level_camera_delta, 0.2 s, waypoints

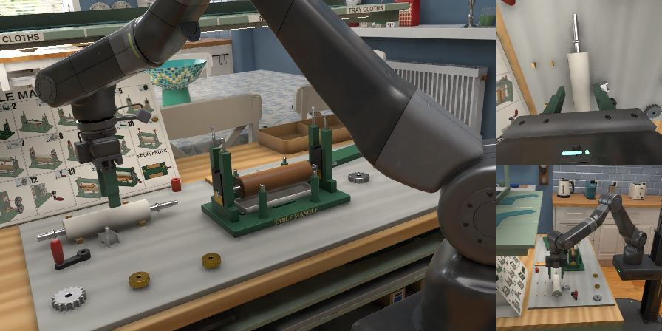R -288 323 828, 1 100 0, 49 0 -87, 55. Base. Camera 1184, -2 32 95, 100 7 0

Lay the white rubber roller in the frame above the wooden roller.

R500519498 B500499500
